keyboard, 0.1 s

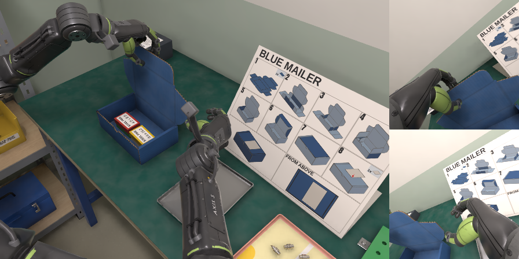R 12 550 622, -41 42 81, 89 0 46, 44, tips 15 17 124, 24 76 125, 6 76 125, -10 40 66, -21 39 59. L -129 468 782, 26 94 23, -70 35 -63, 31, tips 15 -26 124, 24 -71 125, 6 -71 125, -10 -41 65, -22 -39 59. Base. Camera 1506, 0 69 73, 100 0 0

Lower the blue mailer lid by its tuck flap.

L> x6 thumb 0 -2 0 index 0 2 0 middle 0 2 0
